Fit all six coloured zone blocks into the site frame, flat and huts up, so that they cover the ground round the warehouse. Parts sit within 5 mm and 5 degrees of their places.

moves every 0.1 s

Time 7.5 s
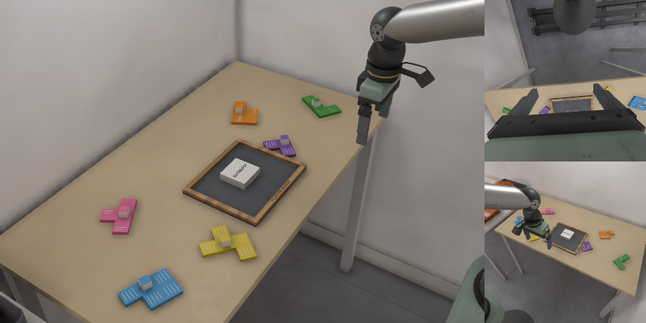C539 R570673485499600500446499416110e622581417

hold
R500502500
R500508500e500508500
R500515500e500516500
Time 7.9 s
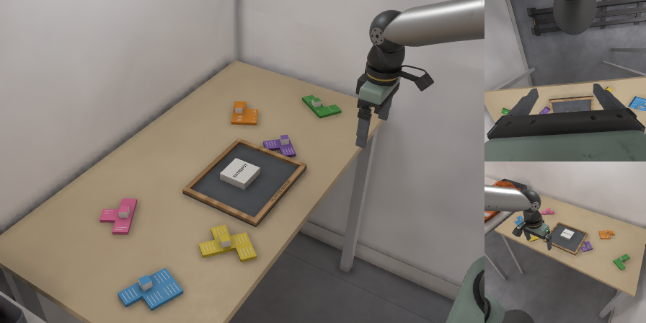C539 R570676485499600500446499416110e622582417

R500521500e500520500
R500525500e499520501
R500523500e499520501
R500520500e500520500
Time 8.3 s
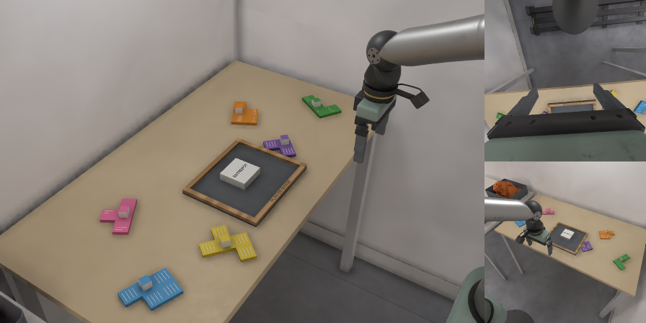C539 R570686485499600500446499416110e621591418

R500520500e500520500
R500520500e500520500
R500519500e500520500
R500519500e500520500
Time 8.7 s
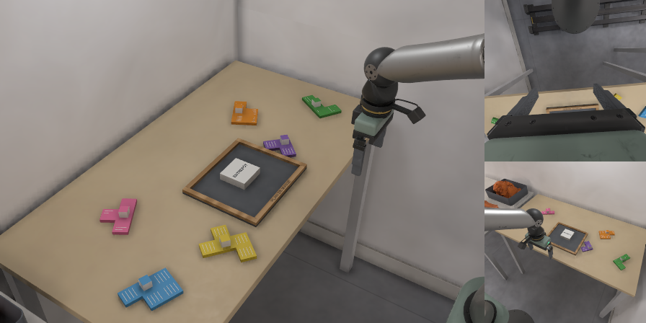C539 R570695485499600500446499416110e621600418

R500519500e500520500
R500519500e500520500
R500517500e501520499
R500511500e502518498
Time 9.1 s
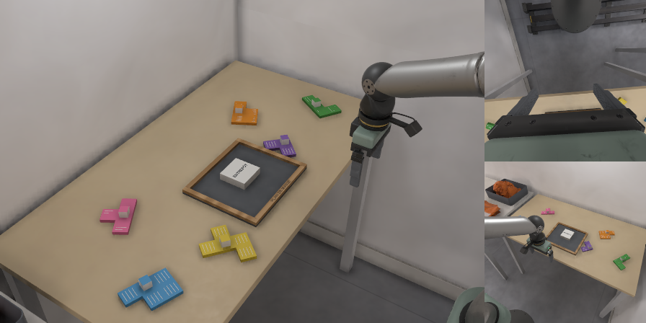C539 R570703485499600500446499416110e621609418

R500504500
R500501500
hold
hold
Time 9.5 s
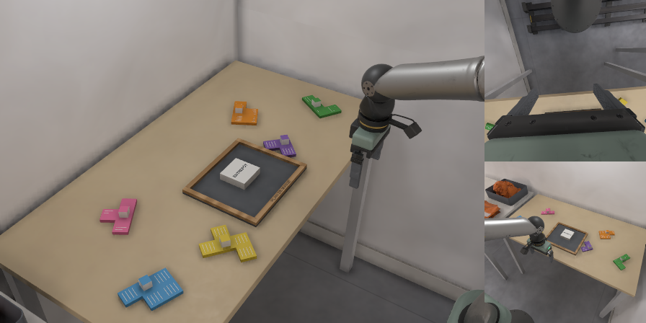C539 R570703485499600500446499416110e622611417

hold
R488502497500490500492
R475503494500479500483
R467505492500475500500
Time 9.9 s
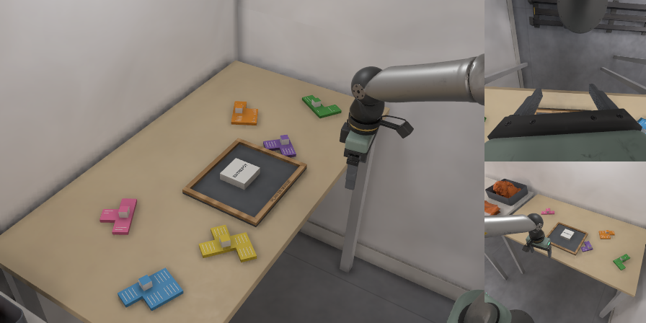C539 R563704483499600500464499407093e619611418

R465506492500474500491
R463507492500472500500
R463506492500471500491
R463506492500471501500
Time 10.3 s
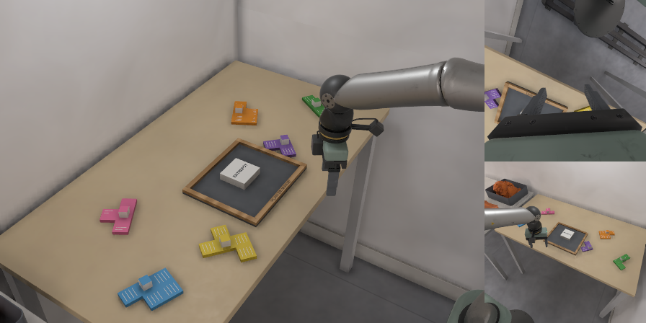C539 R547707479499600499507499400075e611613422

R463508491500470501491
R464509491500469500500
R465509492500469500492
R465509492500469501500
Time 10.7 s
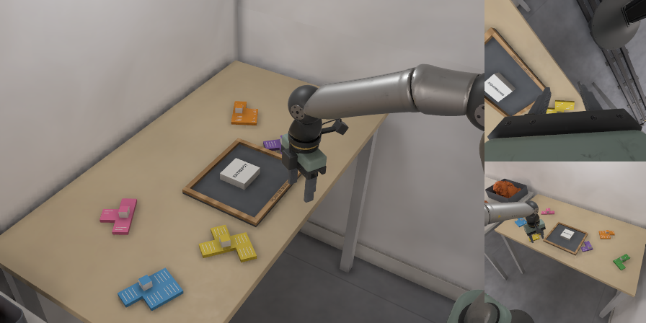C539 R531711474500600499552499415058e601617426

R465510491500469501491
R464511491500469500500
R464511492500469500491
R465511493500469501500
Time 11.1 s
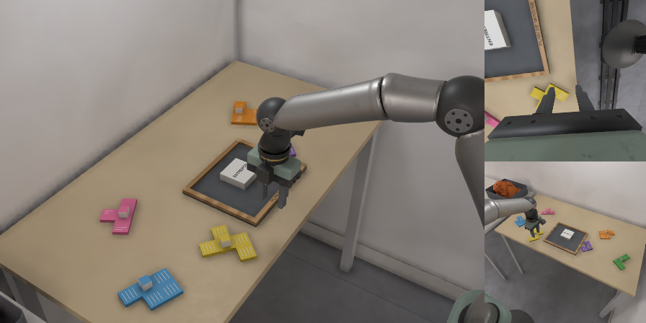C539 R515715470500600498586499449040e591622430

R466512493500469501500
R466512492500470501500
R467513491500471501500
R468514492501472500500
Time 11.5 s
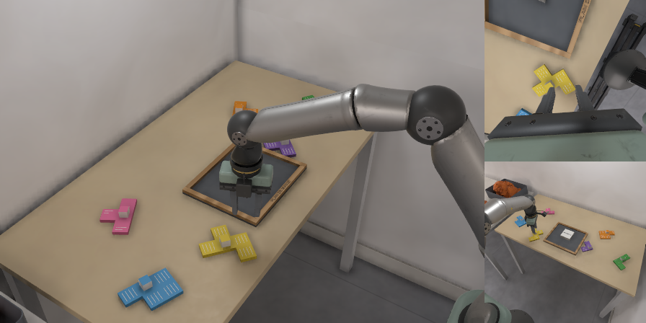C539 R501721466501600498600499492040e581630435

R470514493501473500500
R474514494500474501500
R480513496500477501500
R487512497500485500500
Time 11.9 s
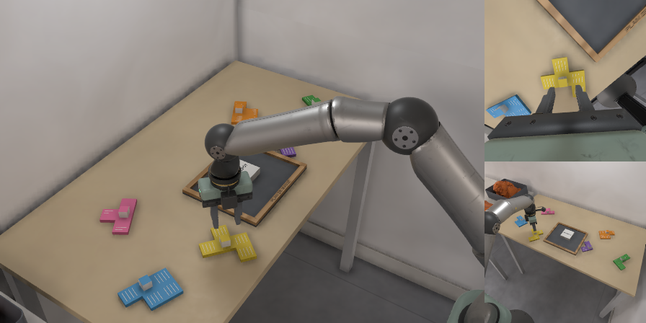C539 R491727464501600499596499529040e573638438

R493509497500493500500
R497505499500497501500
hold
R500500500
hold
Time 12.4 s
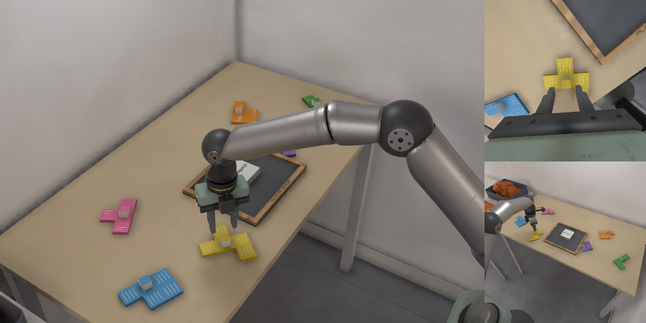C539 R489729463501600499594500533040e571640439

R500502500
R503513500
R505525499500501499500
R504526499
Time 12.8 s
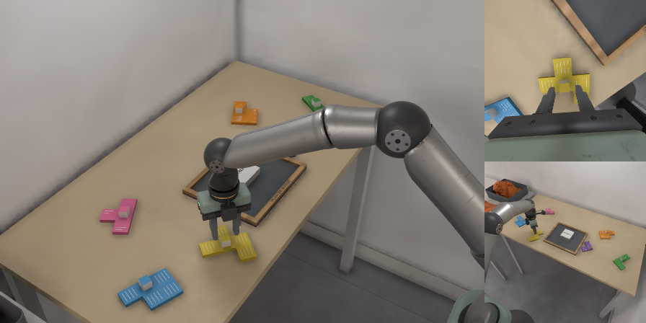C539 R491736463501600499595499532040e570641440

R502520499
R501513500
R500507500
R500503500
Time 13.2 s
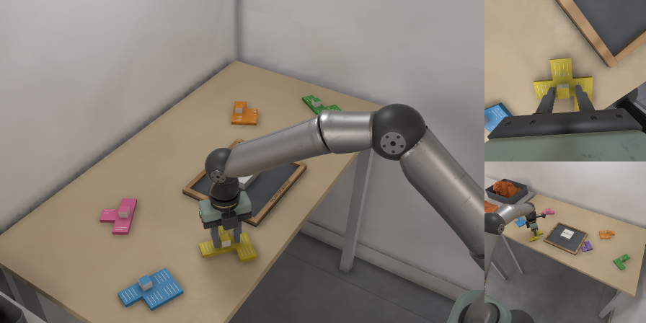C539 R491741463501600499595499532040e569642440

hold
hold
hold
R500500500500500500460
hold
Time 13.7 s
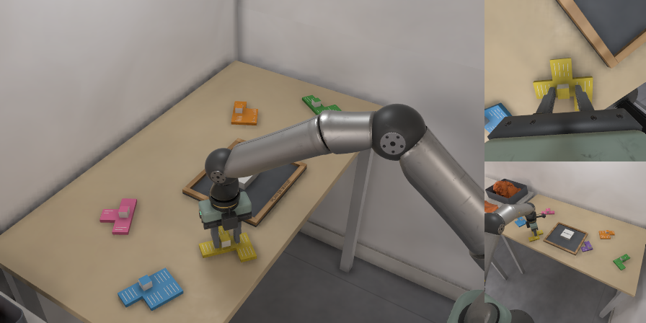C539 R491741463501600499595499532025e569643440

hold
hold
R500490500
R500472500
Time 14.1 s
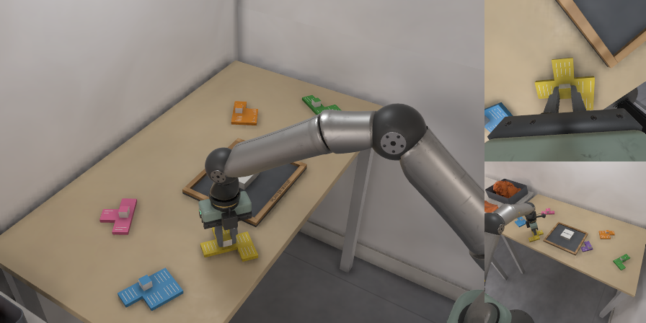C539 R491740463501600499595499532021e569642440

R500469500
R500484500
hold
hold
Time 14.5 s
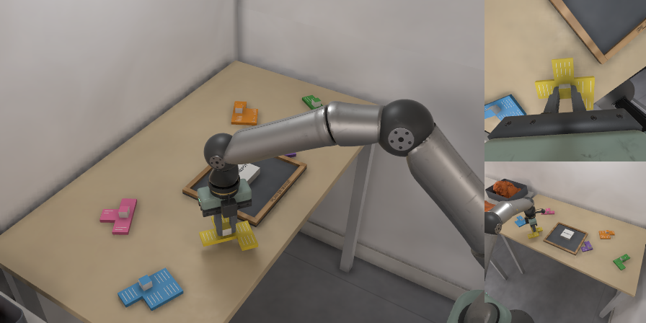C539 R491731463501600499595499532021e572639439

R502497505500510501500
R504493510500521501500
R506492515500526500500
R507494518500528499500
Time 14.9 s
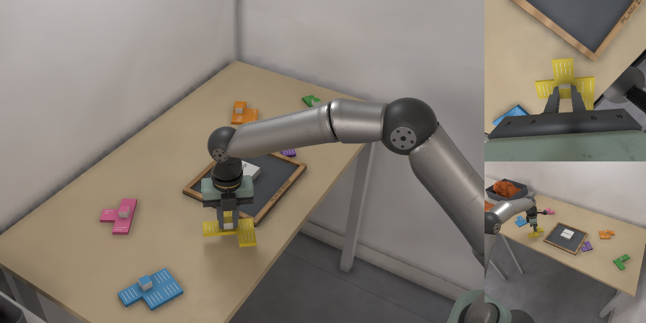C539 R492729467500600499600500507021e573638439

R509494521500529500500
R509495522500530500500
R509496523500531500500
R509497523500531500500
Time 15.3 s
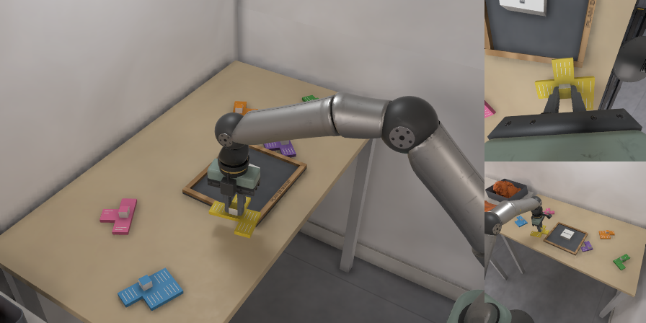C539 R496727477500600499592499461021e573638440

R509497523500531500500
R509498523500532500500
R509499523500533500500
R509499523500533500500e496504501
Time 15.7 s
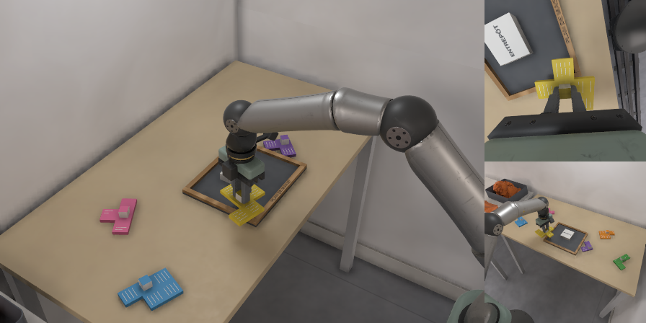C539 R499726487499600499562500422021e573639442

R509500524500532499500
R509500523500532500500
R509501523500532500500
R510502523500531500500
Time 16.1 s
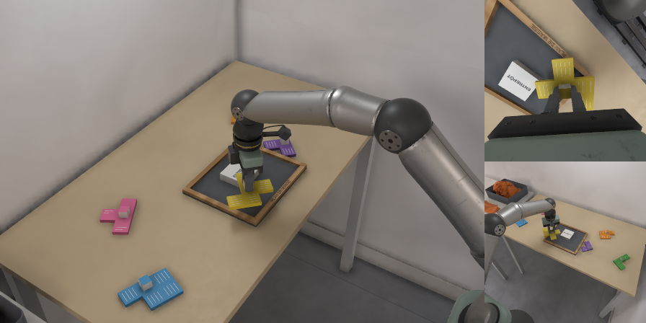C539 R503726498499600499517499401021e572642443

R509504522500530500500
R509503522500530500500
R508505520500529500500
R507507518500527500500
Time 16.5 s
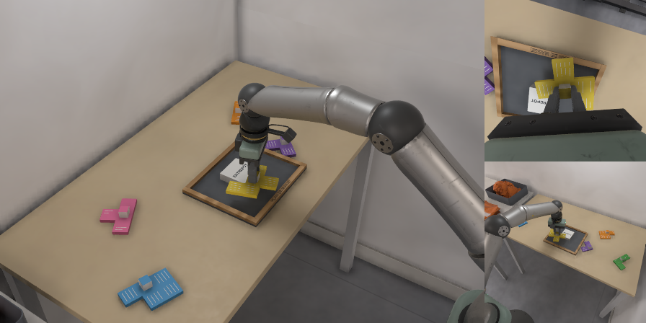C539 R507728508499600499471499404021e570645447

R505510513500522500500
R503512509500517500500
R502512505501510500500
R501512501
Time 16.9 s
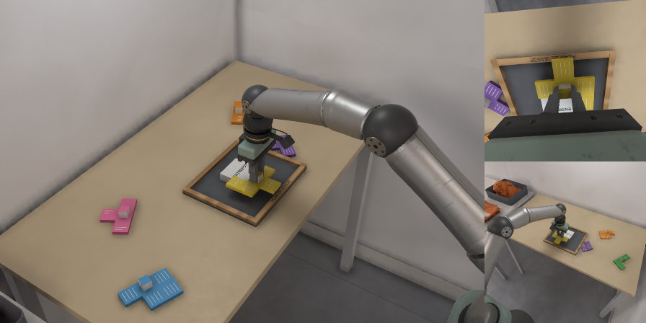C539 R509733512498600500447499415021e569648448

R500508499
hold
hold
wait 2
R499500502
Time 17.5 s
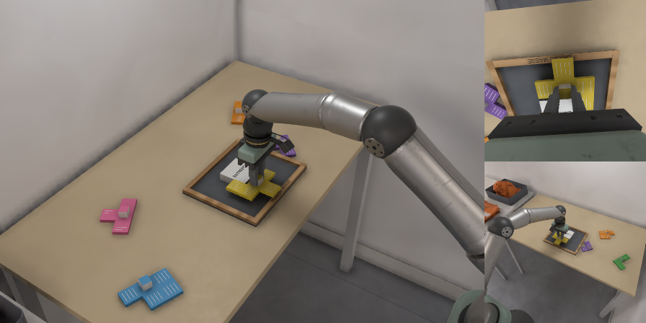C539 R509735512499600501447500415021e568648448

R496502504499501500500
R495504504
R496503503
R498503502
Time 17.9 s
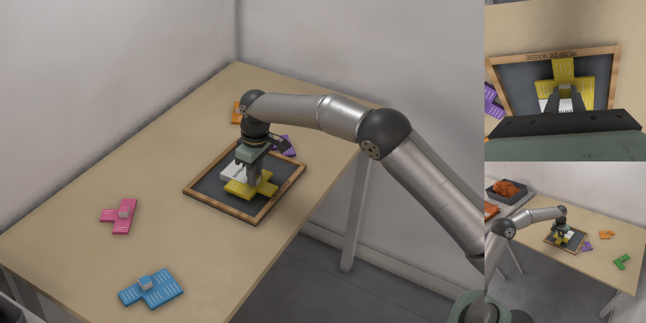C539 R507736514499600500446499416021e567651450

R500503501
R500504500
R500503500
R500504500
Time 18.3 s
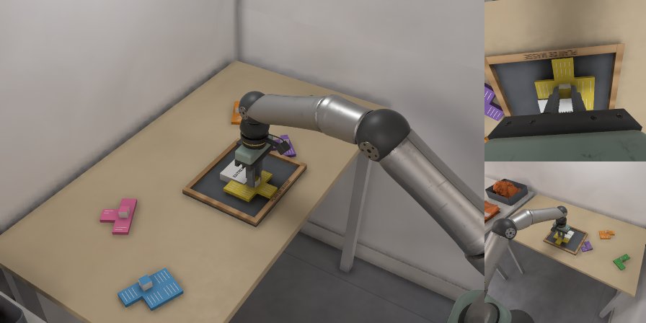C539 R507738514499600500447499416021e567652450

R501504500
R501504500
R500503500
R500503500
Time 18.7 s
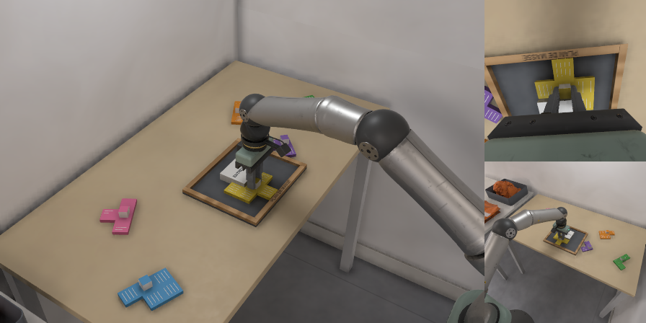C539 R507739514499600500447499416021e567652451

R500503500
R500504500
R500504500500500500500
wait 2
R500503500500500500519
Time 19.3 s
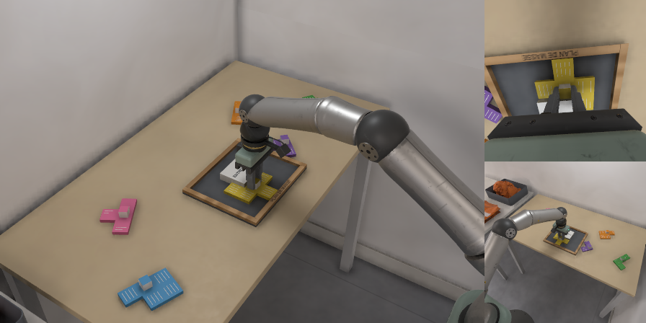C539 R507740514499600500446499416021e566652451

R500501500
hold
hold
hold
hold
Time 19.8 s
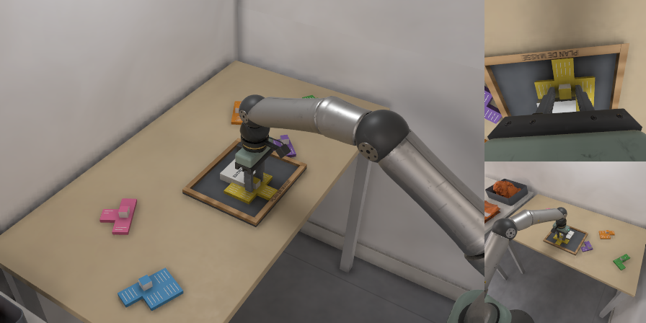C539 R507740514499600500446499416040e566652450

hold
R500488500
R498477497
R489476484501502502500
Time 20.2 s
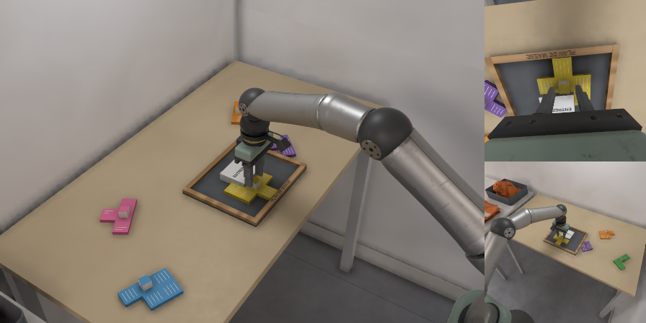C539 R506733513498600500446499416040e567651450

R479482470502504503500
R473486461503504503500
R471491459503504504500
R470494458503505504500
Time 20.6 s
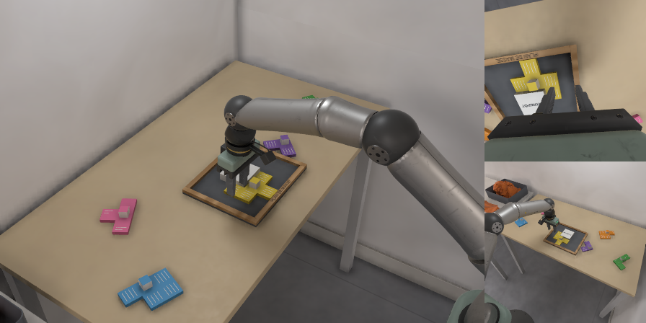C539 R495728495492600505441499420040e566644439

R470495458503506504500
R470497457503506504500
R471499458504505504500
R471500457504505504500
